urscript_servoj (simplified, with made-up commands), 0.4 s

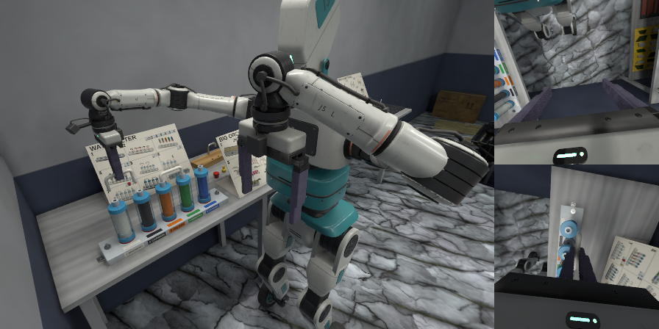R joints 104 47 -92 62 -85 101 16, 560 -391 1070, 0 0 -100, 1 -100 0, 11. L joints 111 37 -74 98 113 -114 68, 406 170 1186, 0 0 -100, 0 100 0, 128. Torso joints 391. Base. Camera 729 476 1516, -57 -66 -48, -75 66 -2
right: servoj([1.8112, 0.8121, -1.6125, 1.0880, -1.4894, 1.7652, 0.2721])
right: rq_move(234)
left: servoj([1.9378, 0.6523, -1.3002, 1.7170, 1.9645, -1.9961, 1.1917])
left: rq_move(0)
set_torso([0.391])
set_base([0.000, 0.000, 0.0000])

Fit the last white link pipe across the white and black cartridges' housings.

right: servoj([1.7866, 0.7977, -1.6055, 1.1664, -1.4815, 1.7405, 0.3655])
right: rq_move(239)
